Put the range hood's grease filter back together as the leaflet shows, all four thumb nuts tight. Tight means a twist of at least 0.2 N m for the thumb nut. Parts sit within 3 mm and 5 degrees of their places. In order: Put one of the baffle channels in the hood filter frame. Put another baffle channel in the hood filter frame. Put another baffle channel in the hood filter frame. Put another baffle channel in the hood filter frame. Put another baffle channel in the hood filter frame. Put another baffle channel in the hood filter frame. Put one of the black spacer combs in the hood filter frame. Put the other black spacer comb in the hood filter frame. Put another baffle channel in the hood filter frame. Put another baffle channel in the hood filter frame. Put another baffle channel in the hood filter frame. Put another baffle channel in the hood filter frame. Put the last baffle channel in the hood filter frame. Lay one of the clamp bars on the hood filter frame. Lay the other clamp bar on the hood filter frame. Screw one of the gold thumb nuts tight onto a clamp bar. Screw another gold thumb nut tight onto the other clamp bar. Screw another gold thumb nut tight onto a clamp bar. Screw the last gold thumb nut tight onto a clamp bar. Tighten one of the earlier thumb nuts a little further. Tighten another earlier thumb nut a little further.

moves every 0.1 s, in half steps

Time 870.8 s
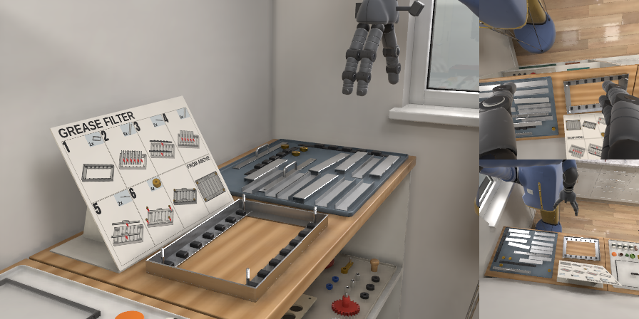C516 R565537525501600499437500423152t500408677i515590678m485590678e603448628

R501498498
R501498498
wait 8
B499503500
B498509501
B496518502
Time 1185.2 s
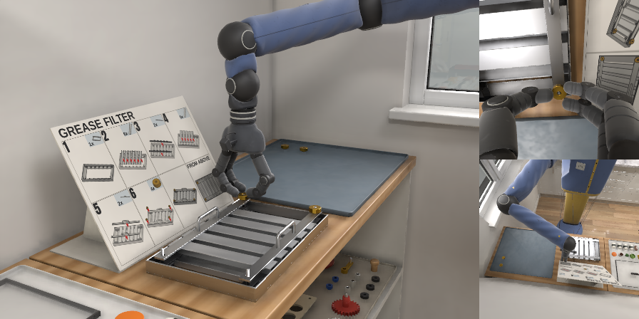C516 R497609552500600500420500560015t500479659i515516661m485516660e581501614

hold
R498498497t500505497i500495497m500497499e498490501
R498500497500494500500t500501500i500499500m500499500e493474500
R499500496500464500500t500499500i500501500m500501500e490462500
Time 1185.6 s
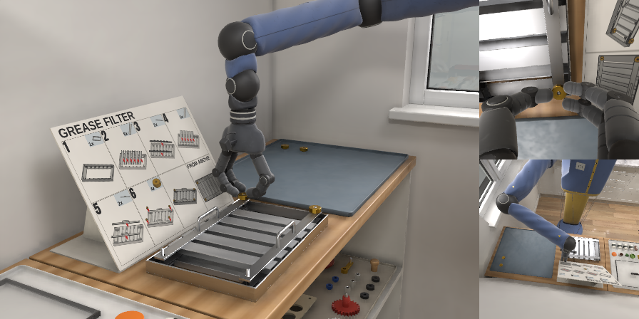C516 R497609552500600500420500561015t500479659i515516661m485516660e581498614

R499500496500430500500t500498500i500503500m500503500
R499500496500414500500t500496500i500505500m500505500e494476499
R501498497500408500500
R501496497500406500500t500497500e494474499
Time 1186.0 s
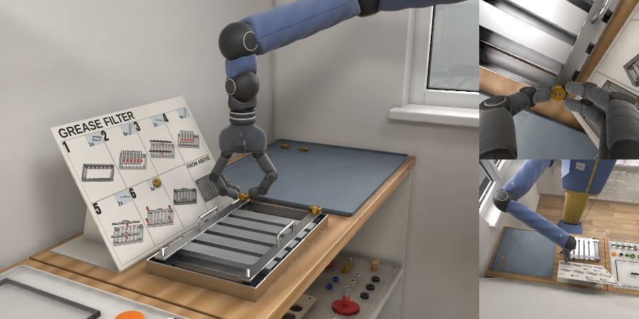C516 R497609552500600500401500513021t500476659i515520661m485519660e579491614

R503498498500406500500t500501500i500502500
R502496499500406500500i500501499
R501498497500406500500e492476496
R501498497500404500500
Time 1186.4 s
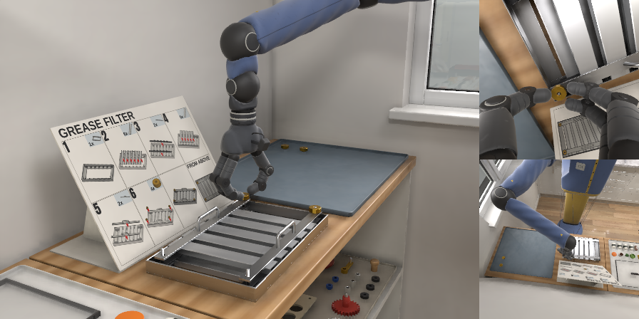C516 R497609552500600500423500437023t500476659i515522660m485521660e577485613

R499496496500404500500e488472494
R502498496502406499500
R501494497500408500500
R501496497500414500500t500501499e492472496
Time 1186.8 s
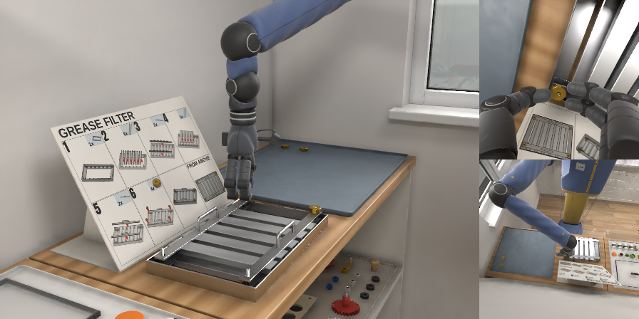C516 R497609552500600500484500401023t500476659i515522660m485521660e575479612

R502498499500416500500
R501498497500410500500e496490498
R501498497500406500500
R501496497500404500500
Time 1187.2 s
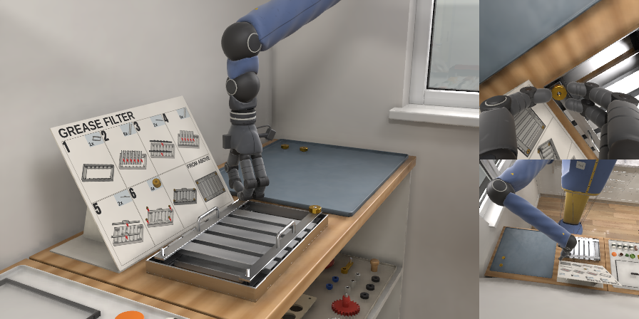C516 R497609552500600500550500413022t500477658i515522660m485521660e574474611

R502498496502402499500
R501496497500400500500e487466485
R501498497500400500500
R501496497500400500500
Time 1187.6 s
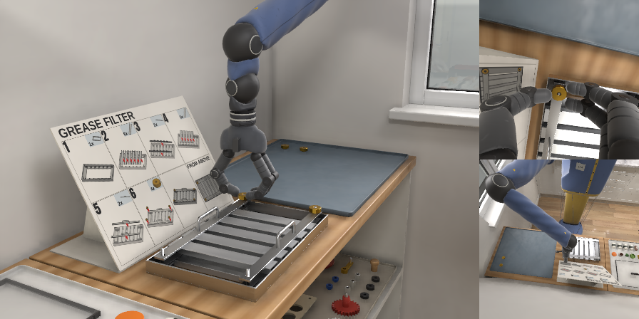C516 R497610552500600500593500463022t500477658i515522660m485521660e571467608

R501494497500402500500e487462485
R502498496500402500500
R501496497500400500500
R501498497500400500500e484468480
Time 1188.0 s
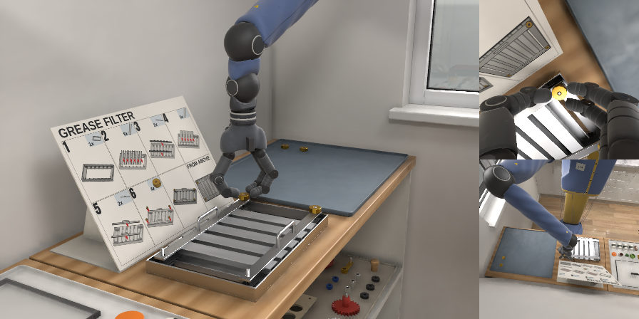C516 R497609552500600500589500546022t500477658i515522660m485521660e568459604

R501498497500402500500
R502498499500402500500
R502498499500402500500e483468475
R501496497500400500500
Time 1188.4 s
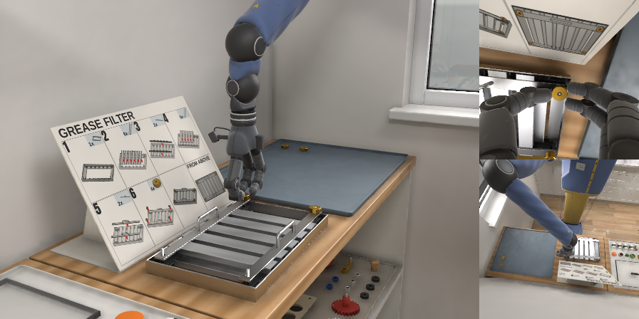C516 R497609552500600500542500591022t500477658i515522660m485521660e564451599

R501496497500400500500
R501498497500400500500e480466468
R501496497500400500500
R501496497500414500500
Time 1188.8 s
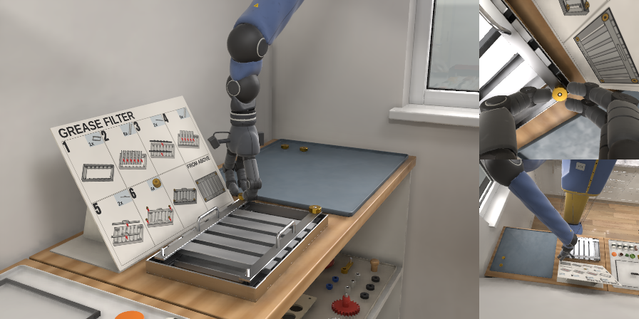C516 R497609552500600500467500594022t500477658i515522660m485521660e560442591

R501496497500452500500
hold
hold
hold
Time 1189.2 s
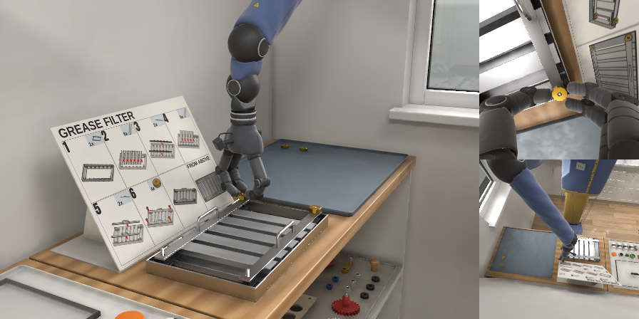C516 R497609552500600500440500580022t500477658i515522660m485521660e559440590

R501498497t500505500i500495500m500495500
hold
Rt500501500i500495500
Rt500498500i500495500m500499500
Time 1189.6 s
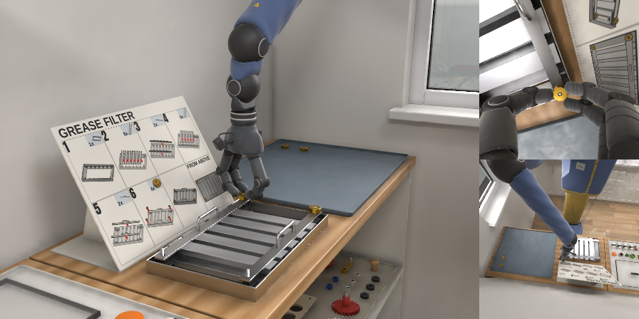C516 R497609552500600500440500580016t500479659i515518660m485518660e559440590

Rt500500499i500499499
Rt500504499i500498499m500498499
Rt500506498i500498498m500496498
Rt500505498
R501498497500512500500i500497498
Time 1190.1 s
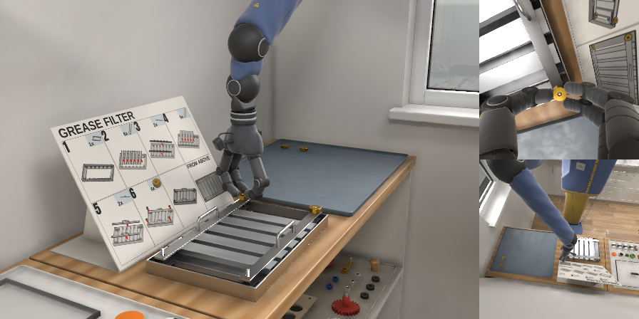C516 R497609552500600500440500580016t500479658i515517660m485518660e559440590

R501498497500550500500i500496498
R501498497500584500500e519548538
R501498497500598500500t500505498m500495497
R501498497500600500500i500495497m500494497
